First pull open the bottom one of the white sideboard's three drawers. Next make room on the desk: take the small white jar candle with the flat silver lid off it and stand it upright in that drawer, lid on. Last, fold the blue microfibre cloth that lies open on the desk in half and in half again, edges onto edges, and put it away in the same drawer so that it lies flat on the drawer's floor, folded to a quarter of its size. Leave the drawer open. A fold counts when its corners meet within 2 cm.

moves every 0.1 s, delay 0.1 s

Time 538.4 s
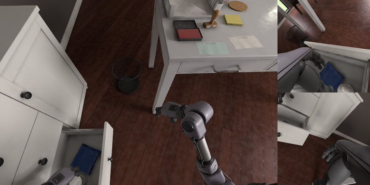C562 R537665300500600500413500550060t515509625i524584625m505584625r489540566l473537560e580654222 L416690227483597482445476420054t515488625i524419626m505418625r489460566l473463560e417626138 E480562

hold
hold
hold
hold
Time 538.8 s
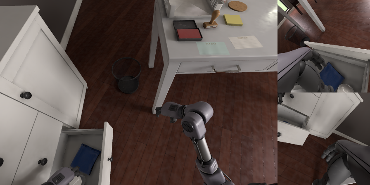C562 R537665300500600500413500550060t515509625i524584625m505584625r489540566l473537560e580654222 L416690227483597482445476420054t515488625i524419626m505418625r489460566l473463560e417626138 E480562

hold
hold
hold
hold
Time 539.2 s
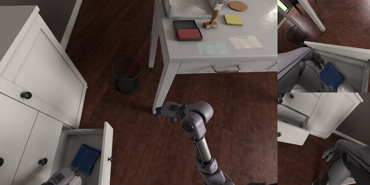C562 R537665300500600500413500550060t515509625i524584625m505584625r489540566l473537560e580654222 L416690227483597482445476420054t515488625i524419626m505418625r489460566l473463560e417626138 E480562

done
